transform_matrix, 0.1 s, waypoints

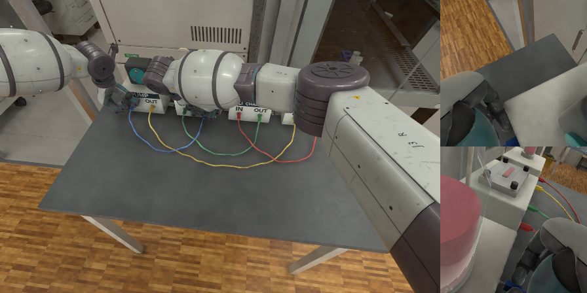R 741 138 36, 20 5 -98, -1 -100 -5, 0, tips 25 43 133, 27 69 136, 9 56 79. L 750 431 35, 17 -49 -85, -1 -87 50, 13, tips 24 -35 134, 26 -82 135, 8 -54 93. Base. Head 7 53. Camera 164 9 629, 60 7 -80, 12 -99 0
right matrix: 0.979 -0.007 0.205 0.741 -0.018 -0.999 0.051 0.138 0.204 -0.053 -0.977 0.036; gripper: 0.000; thumb: 0.025 0.043 0.133; index: 0.027 0.069 0.136; middle: 0.009 0.056 0.079
left matrix: 0.985 -0.008 0.172 0.750 0.080 -0.866 -0.494 0.431 0.153 0.500 -0.852 0.035; gripper: 0.013; thumb: 0.024 -0.035 0.134; index: 0.026 -0.082 0.135; middle: 0.008 -0.054 0.093
base: 0.000 0.000 0.000
head: 0.122 0.926

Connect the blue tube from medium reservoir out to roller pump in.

right matrix: 0.978 0.003 0.208 0.742 -0.007 -0.999 0.046 0.139 0.208 -0.046 -0.977 0.035; thumb: 0.026 0.047 0.132; index: 0.028 0.065 0.134; middle: 0.009 0.056 0.078
left matrix: 0.984 -0.012 0.179 0.749 0.080 -0.866 -0.493 0.431 0.161 0.499 -0.851 0.034; index: 0.025 -0.082 0.136
head: 0.132 0.921
